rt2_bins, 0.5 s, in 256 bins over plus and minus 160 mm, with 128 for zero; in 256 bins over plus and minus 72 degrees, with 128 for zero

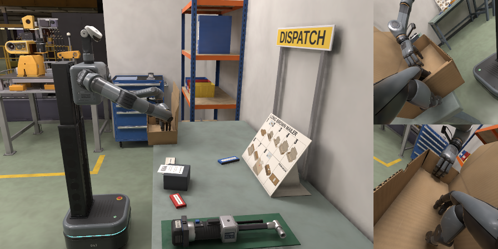R 518 -16 868, 1 -1 -100, 20 98 0, 55, tips 16 13 123, 27 88 124, 6 82 124, -16 84 121. L 475 234 879, 1 0 -100, -6 100 0, 27, tips 17 -38 124, 27 -82 125, 6 -82 125, -16 -81 121. Base. Camera 497 -1813 1522, 10 94 -31, 100 -10 1

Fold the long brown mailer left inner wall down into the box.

0 128 128 128 128 128 128 106 128 128 128 128 128 128 128 128 128 128 128 128 128 128 127 128 128 128 237 131 106 116 126 142 126 128 136 126 128 130 128 128 128 128
